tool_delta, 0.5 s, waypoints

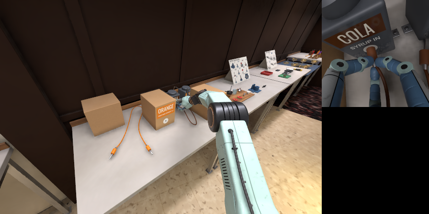R 141 504 794, -47 63 61, 77 63 -6, 8, tips 0 -12 144, 6 5 145, -15 8 147. Base. Camera 564, 0 55 84, 100 0 0

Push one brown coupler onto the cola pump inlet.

R497502500500501500492t500502499i493495496m517491493 B500500500
